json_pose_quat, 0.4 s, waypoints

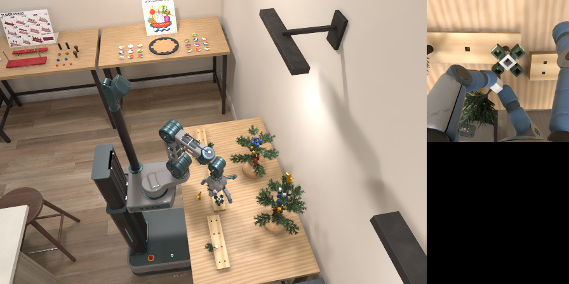R 413 -114 151, -2 1 -100, -69 -72 1, 8, tips 0 -15 157, 97 0 156, 0 13 157, -98 0 155. Base. Camera 303 -984 1665, 7 63 -77, 99 -12 -1
{"arm": {"position": [0.413, -0.114, 0.151], "rotation": [0.001, 0.928, -0.372, -0.010], "gripper": 0.008, "thumb": [0.000, -0.015, 0.157], "index": [0.097, 0.000, 0.156], "middle": [0.000, 0.013, 0.157], "ring": [-0.098, 0.000, 0.155]}, "base": [0.000, 0.000, 0.000]}

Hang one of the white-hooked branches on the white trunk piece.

{"arm": {"position": [0.411, -0.114, 0.140], "rotation": [0.007, 0.924, -0.382, -0.009], "gripper": 0.000, "thumb": [0.000, -0.003, 0.152], "middle": [0.000, -0.008, 0.145], "ring": [-0.097, 0.000, 0.156]}}
